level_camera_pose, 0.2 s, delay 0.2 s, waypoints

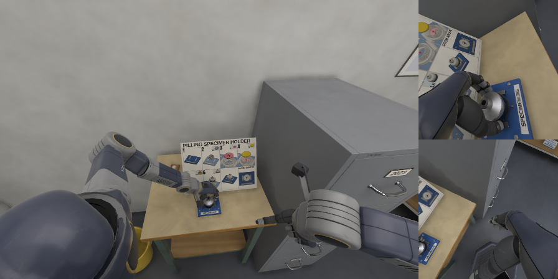R 192 470 199, -49 83 26, 87 47 14, 96, tips 15 -12 123, 21 106 124, 4 106 125, -13 107 122, -28 104 102. L -3 752 434, 0 100 -1, -88 0 -47, 56, tips 17 -8 125, 24 -80 126, 6 -78 126, -10 -43 56, -22 -41 51. Base. Camera 790, 0 62 78, 100 0 0
R548617300451583526587547514096t500500500i500500500m500500500r500500500l500500500 L499688359500600499412500453056t500500500i500500500m500500500r500500500l500500500 B500500500

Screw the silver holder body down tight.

R548617300452584526588546514096 L499688358501600499426500432066t499501500i500493500m500491500r500502508l500501504 B500500501
